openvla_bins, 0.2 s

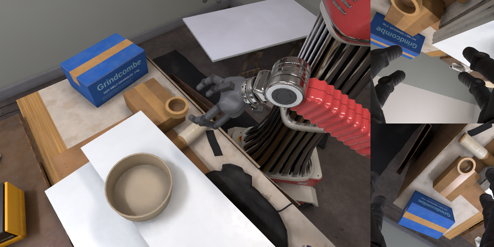R 81 -392 655, 0 59 81, -14 80 -58, 126, tips 18 -74 147, 18 74 147, -18 74 147, -18 -74 147. L 44 -50 618, -64 12 76, -24 91 -34, 74, tips 18 45 147, 18 -45 147, -18 -45 147, -18 45 147. Camera 761, 0 -59 -81

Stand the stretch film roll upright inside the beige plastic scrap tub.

128 128 128 128 128 128 255 128 128 128 128 128 128 128 128 128 128 128 128 121 134 153 139 139 75 149 128 128 128 128 128 128 128 128 128 128 128 128
